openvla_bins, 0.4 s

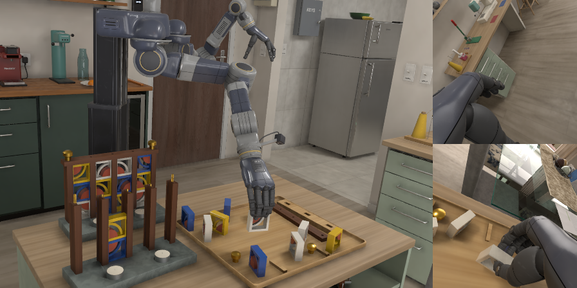R 116 176 1143, -7 96 29, 35 29 -89, 15, tips 16 35 124, 22 65 125, 4 65 123, -12 78 122, -25 83 109. L 188 -383 1905, -8 96 28, -99 -10 6, 96, tips 15 12 123, 21 -106 124, 4 -106 125, -13 -107 122, -28 -104 102. Base. Camera 604, 7 -96 -28

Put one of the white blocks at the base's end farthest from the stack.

71 85 106 130 108 121 1 128 128 128 128 128 128 128 128 128 128 128 128 128 128 128 128 128 128 128 128 128 255 128 128 128 128 128 128 128 128 128 128 128 128 128 128 128 128 128 128
